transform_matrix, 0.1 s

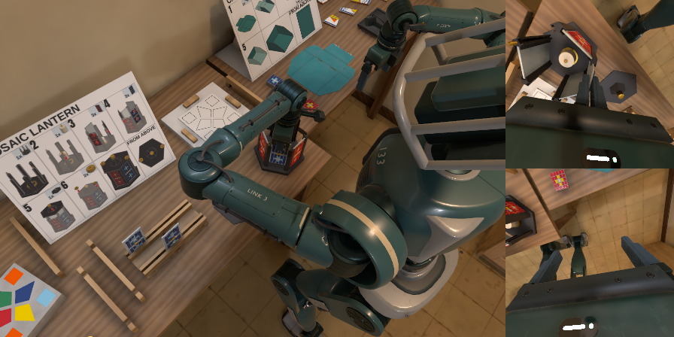R 342 -292 233, 0 0 -100, 0 -100 0, 110. L 383 33 142, 0 0 -100, -58 81 0, 5. Base. Camera 18 544 1039, 34 -38 -86, -67 -74 6
right matrix: 1.000 0.000 0.000 0.342 0.000 -1.000 0.000 -0.292 0.000 0.000 -1.000 0.233; gripper: 0.110
left matrix: -0.815 -0.580 -0.001 0.383 -0.580 0.815 0.000 0.033 0.001 0.000 -1.000 0.142; gripper: 0.005
base: 0.000 0.000 0.000

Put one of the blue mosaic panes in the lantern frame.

right matrix: 1.000 0.000 0.000 0.343 0.000 -1.000 0.000 -0.293 0.000 0.000 -1.000 0.233
left matrix: -0.815 -0.580 -0.001 0.383 -0.580 0.815 -0.006 0.032 0.004 -0.004 -1.000 0.136; gripper: 0.000
